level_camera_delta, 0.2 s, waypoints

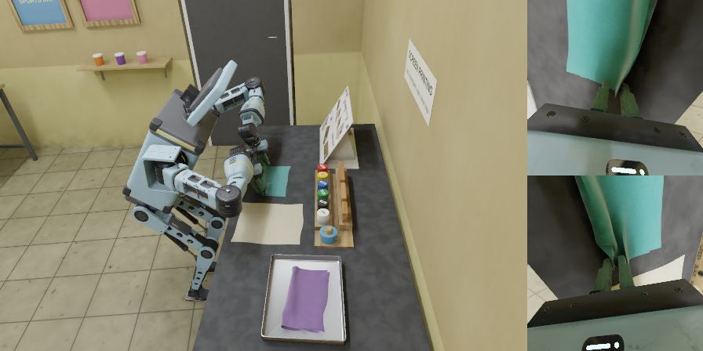R -111 1081 1414, 34 94 -4, 93 -35 -11, 13. L -84 1082 1625, 34 94 -4, -93 35 11, 20. Base. Camera 1112, -5 58 81, 100 9 0

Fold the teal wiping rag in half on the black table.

R497495500501500507509 L497494500501500507506 B500500500
